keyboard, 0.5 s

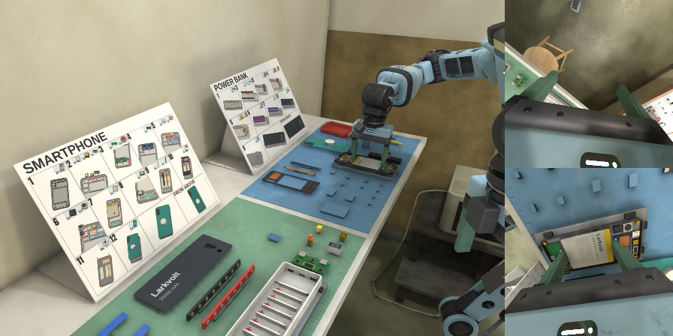R 362 564 1130, 0 100 0, -86 0 51, 82. L 317 377 416, 0 100 0, 8 0 -100, 110. Base. Camera 1418, 0 46 89, 100 0 0

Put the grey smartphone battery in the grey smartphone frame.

R> r3 x5
